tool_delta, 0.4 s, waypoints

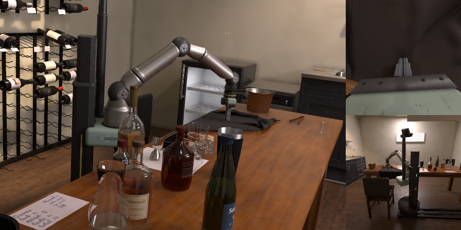R 348 554 2301, 0 100 0, 11 0 -99, 2. Base. Camera 1331, 2 24 97, 100 -8 0

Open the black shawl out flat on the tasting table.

R515608407499500494498 B500500500
